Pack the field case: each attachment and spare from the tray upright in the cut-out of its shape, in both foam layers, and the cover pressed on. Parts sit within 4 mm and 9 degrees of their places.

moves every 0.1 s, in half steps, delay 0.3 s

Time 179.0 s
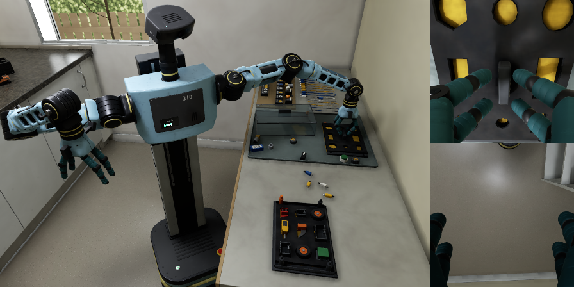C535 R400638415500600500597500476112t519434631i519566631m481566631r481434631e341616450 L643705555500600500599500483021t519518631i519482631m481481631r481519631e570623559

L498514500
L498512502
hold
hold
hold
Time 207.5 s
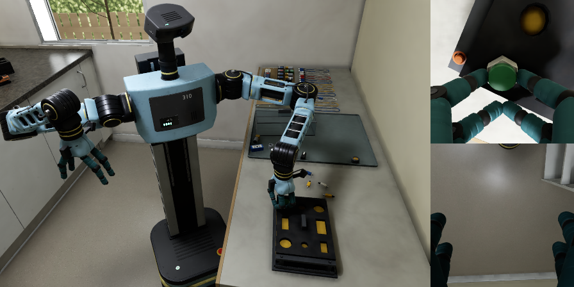C535 R400638415500600500597500476112t519434631i519566631m481566631r481434631e340616450 L547700437500600500534500406024t518520630i519480631m481494626r481507627e575633507

Lt500501500i500499500m500499500r500501500
Lt500503500i500497500m500497500r500503500
Lt500504500i500496500m500496500r500504500
Lt500503500
Li500497500
Lt500502500i500496500
hold
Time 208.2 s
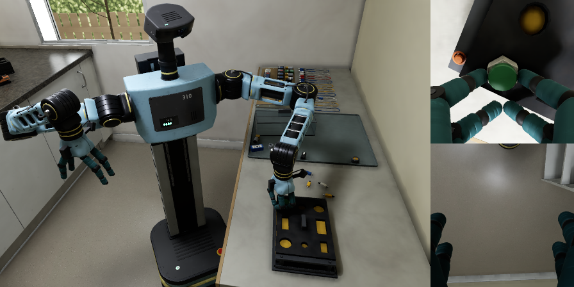C535 R400638415500600500597500476112t519434631i519566631m481566631r481434631e340616450 L547700437501600500533500406029t518523630i519478630m481492626r481510627e575633507

hold
Lt500502501i500498501
Li500498501
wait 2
L500488500
L502474502
L504454506500498500500t500499500i500501500m500494502r500506501
L511442515i500502500m500490504r500509503
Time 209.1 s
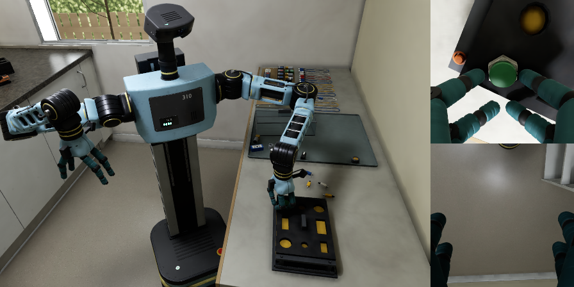C535 R400638415500600500597500476112t519434631i519566631m481566631r481434631e340616450 L547700437501600500533500406034t518525631i519474631m481490626r481512627e575633507

L534444530500496500500m500489504r500510503
L561458548500494500500m500491503r500508503
L582480566502492500500m500494502
L591496574502490500500m500496501r500503501
L595506578502490500500m500497501
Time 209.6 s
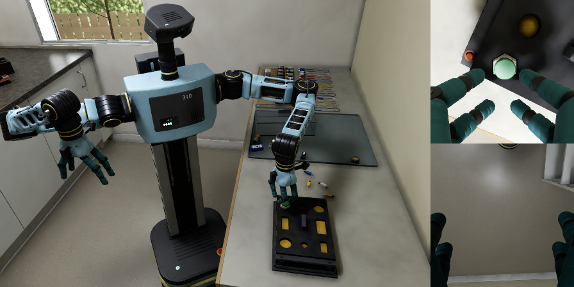C535 R400638415500600500597500476112t519434631i519566631m481566631r481434631e340616450 L549691439501600500534500406034t518525631i519475631m481483629r481518629e576630511

L595508576500490500500r500502500
L595506578500490500500
L595504578500490498500
L595502578502490498500
L597504579502490498500
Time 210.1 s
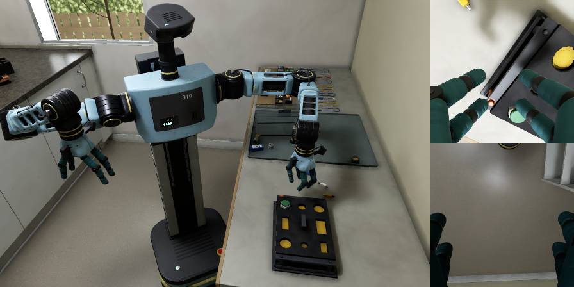C535 R400638415500600500597500476112t519434631i519566631m481566631r481434631e340616450 L566689453500600500540500408033t518524631i519475631m481476631r481523631e578628530

L597504577500490500500
L599506577500488500500e487500549
L597508577500488500500
L597508577500490498500
L595504576500490498500
